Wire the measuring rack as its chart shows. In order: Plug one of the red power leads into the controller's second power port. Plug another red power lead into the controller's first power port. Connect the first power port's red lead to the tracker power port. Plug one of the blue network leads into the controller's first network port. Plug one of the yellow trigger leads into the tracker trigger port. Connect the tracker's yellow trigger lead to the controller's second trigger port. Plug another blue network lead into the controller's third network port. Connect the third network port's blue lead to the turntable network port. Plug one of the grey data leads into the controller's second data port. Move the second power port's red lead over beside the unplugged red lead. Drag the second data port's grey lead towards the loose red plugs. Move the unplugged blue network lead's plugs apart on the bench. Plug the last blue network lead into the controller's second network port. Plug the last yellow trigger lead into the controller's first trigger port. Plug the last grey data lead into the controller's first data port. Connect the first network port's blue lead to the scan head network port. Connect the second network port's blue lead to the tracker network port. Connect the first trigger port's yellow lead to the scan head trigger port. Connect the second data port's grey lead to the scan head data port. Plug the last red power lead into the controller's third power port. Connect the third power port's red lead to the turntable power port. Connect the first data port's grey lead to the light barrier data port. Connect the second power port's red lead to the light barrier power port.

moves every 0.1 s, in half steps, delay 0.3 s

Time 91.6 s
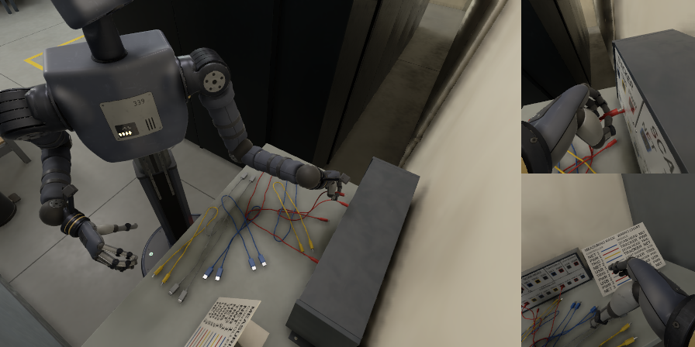C550 R416683338587546519531480407096t515488623i521606624m504606625r487607622l472604602e331671422 L575703396544588482460501408000t517465606i519444608m506454562r490457555l478458551e486688434

L512500493
L513500490
L513500490
L512500493
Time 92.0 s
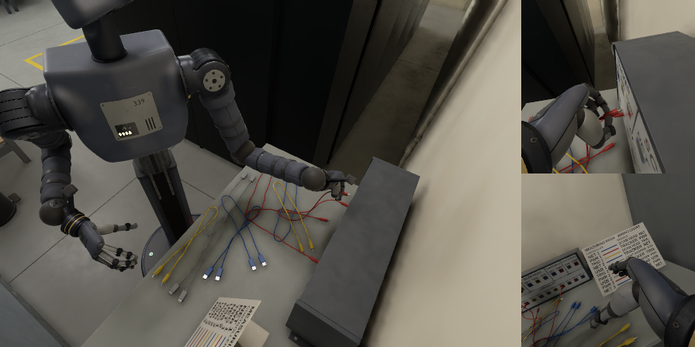C550 R416683338587546519531480407096t515488623i521606624m504606625r487607622l472604602e331671422 L577703397545588485464502407000t517465606i519444608m506454562r490457555l478458551e488688431

L508498494
L508498494t504486492i503513492
Lt504483490i503516490
Lt505481488i504518488
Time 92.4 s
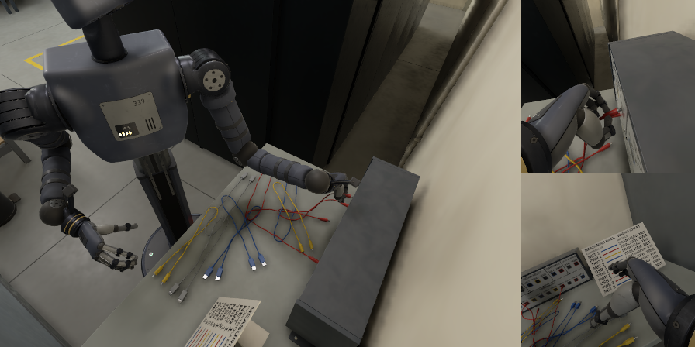C550 R416683338587546519531480407096t515488623i521606624m504606625r487607622l472604602e331671422 L579704395544588485464502407000t516465606i519444608m506454562r490457555l478458551e490687429

Lt505479487i505520486
Lt505477485i505521484
L507498497t506476484i506522483
L501498502
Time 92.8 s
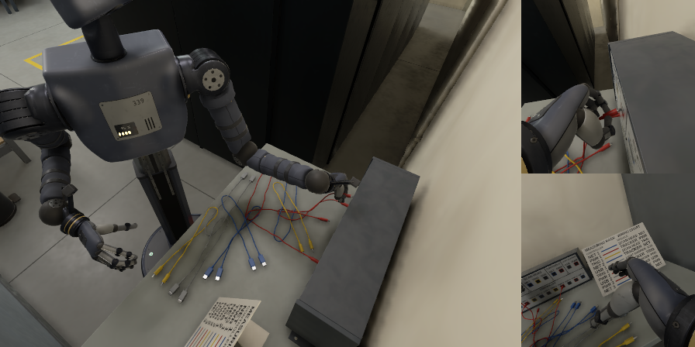C550 R416683338587546519531480407096t515488623i521606624m504606625r487607622l472604602e331671422 L580704395544588485464502407000t516464606i519444608m506454562r490457555l478458551e491687428

L494498507
L491500508501504502500
L490500507501510502500t504480487i505519487
L493500503500516500500t502484490i503516490m500500499r500499499l500499499e496500532
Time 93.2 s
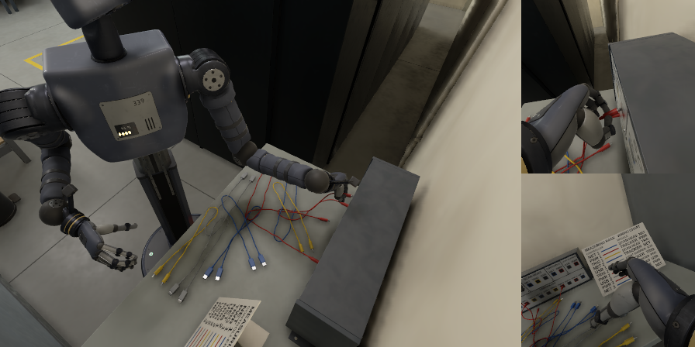C550 R416683338587546519531480407096t515488623i521606624m504606625r487607622l472604602e331671422 L579703395545588485464502407000t517464606i519444608m506454562r490457555l478458551e490687429

L496500502498522501500t502488493i503512493
L498502501498522501500t502489494
L500502500498516501500i503511494l500500501
L500500500498508501500
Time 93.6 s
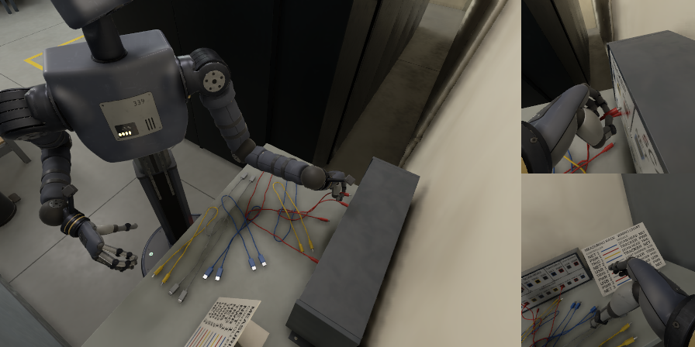C550 R416683338587546519531480407096t515488623i521606624m504606625r487607622l472604602e331671422 L578704396543588482458502409000t519464606i519444608m506454562r490457555l478458550e489687433

L500498500498504501500i502511493m500500501r500501501
hold
Li498512492
hold
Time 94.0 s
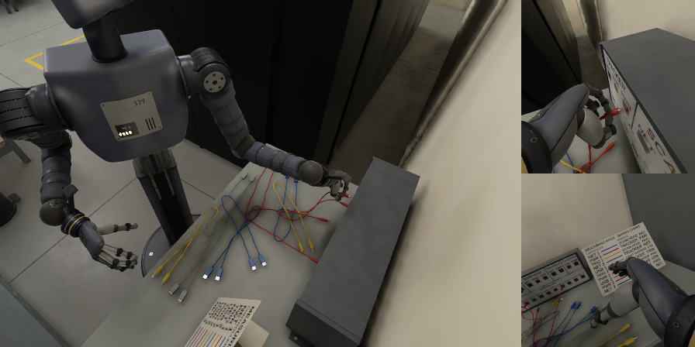C550 R416683338587546519531480407096t515488623i521606624m504606625r487607622l472604602e331671422 L577704396540588476447500415000t519464606i522444609m506454561r490456555l477458550e488687438

hold
hold
L500500500
hold
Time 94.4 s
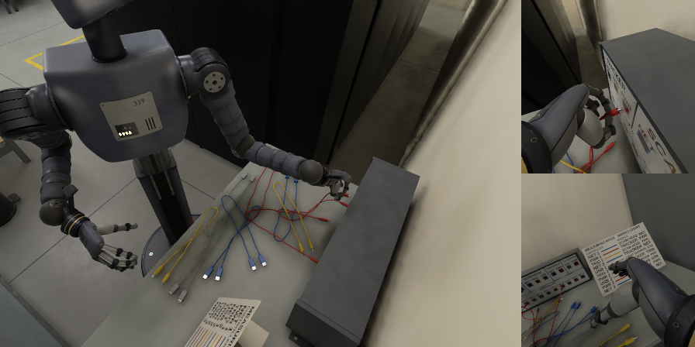C550 R416683338587546519531480407096t515488623i521606624m504606625r487607622l472604602e331671422 L577704396540588475447500415000t518465606i521445608m506454562r490457556l477458551e488687438

L503506503
L506512504
L506512504
L506508504
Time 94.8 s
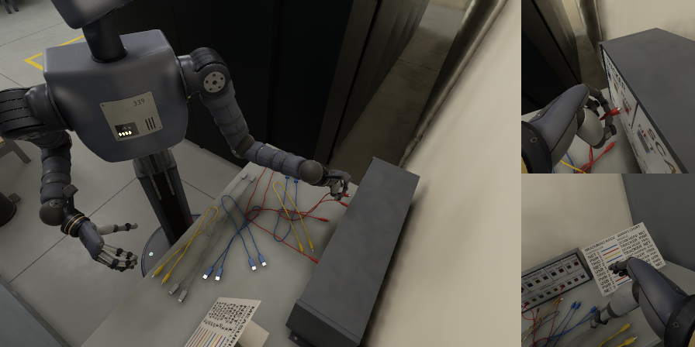C550 R416683338587546519531480407096t515488623i521606624m504606625r487607622l472604602e331671422 L578704396540588475447500415000t519465606i520445608m506454562r490457556l477458551e488687438

L505504502
L504502498
L505500496
L507498495
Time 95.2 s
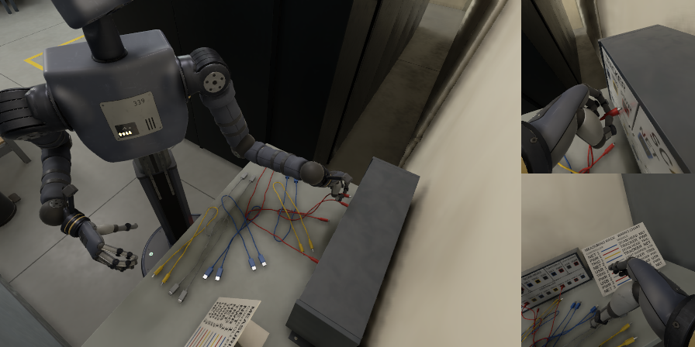C550 R416683338587546519531480407096t515488623i521606624m504606625r487607622l472604602e331671422 L579706397540588475447500415000t519465606i520445608m506454562r490457556l477458551e488687439

L508498494
L508500494
Lt503485492i501513492
L507498495t504483490i502516490l501501500
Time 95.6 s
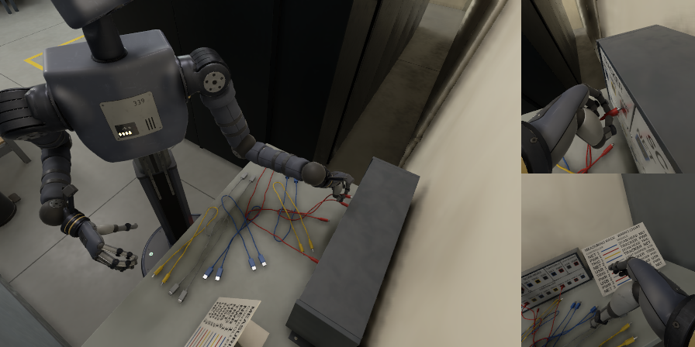C550 R416683338587546519531480407096t515488623i521606624m504606625r487607622l472604602e331671422 L580706396540588475447500415000t518465606i520445608m506454562r490457556l477458551e489687438

Lt505481488i503518488
Lt505479486i504519486
Lt505477484i505521484
Lt505476483i505522483
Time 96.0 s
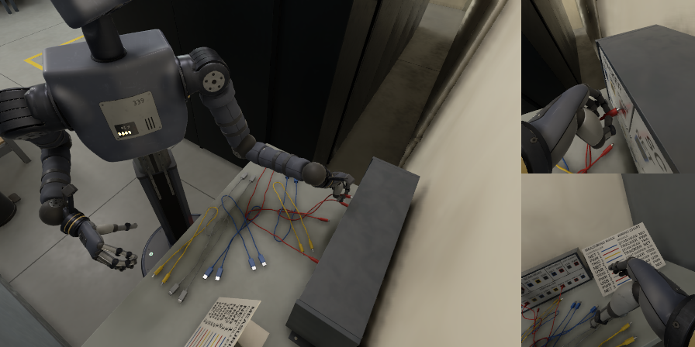C550 R416683338587546519531480407096t515488623i521606624m504606625r487607622l472604602e331671422 L580706396540588475447500415000t517464606i519444608m506454562r490457556l478458551e489687438

L502500499
L496500502
L494500501
L494498496t505478484i505521484
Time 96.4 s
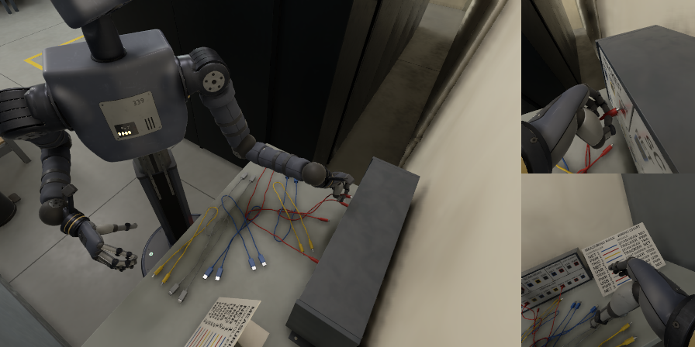C550 R416683338587546519531480407096t515488623i521606624m504606625r487607622l472604602e331671422 L580706396540588475447500415000t517464606i519444608m506454562r490457556l478459551e489687438

Lt504481488i504518488m500500499r500499499l500499499
L500498496t503486491i503514491
L507500495t502489494i502511494
L508500494
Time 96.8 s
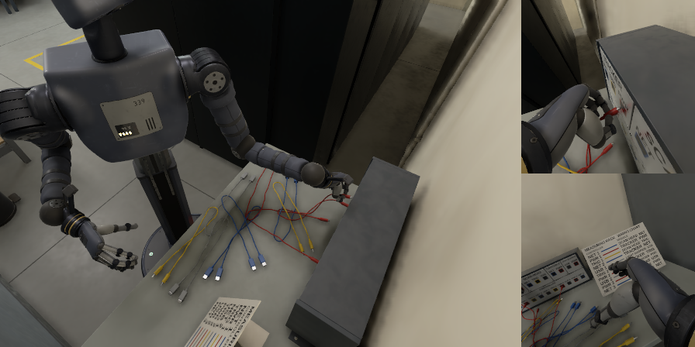C550 R416683338587546519531480407096t515488623i521606624m504606625r487607622l472604602e331671422 L579706396540588475447500416000t519464606i519444608m506454562r490457556l478459551e488687438

L508498494t502486492i503513492m500500501r500500501l501500501
Lt503483490i503515490
Lt503481488i504517488
Lt504479486i505519486
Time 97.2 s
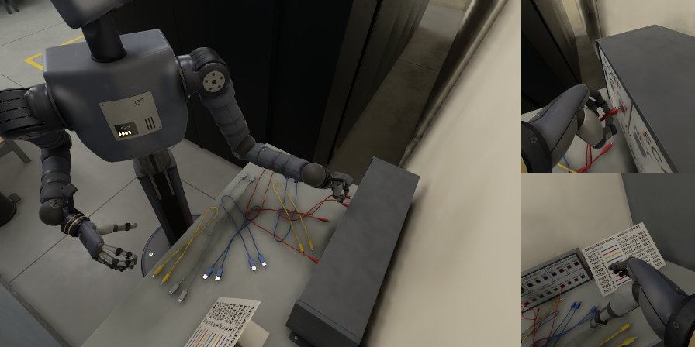C550 R416683338587546519531480407096t515488623i521606624m504606625r487607622l472604602e331671422 L580706395539588475447500415000t519464606i519444608m506454561r490456555l477458550e489687437

Lt504476483i505522483
L500500500
L493498505
L489498505
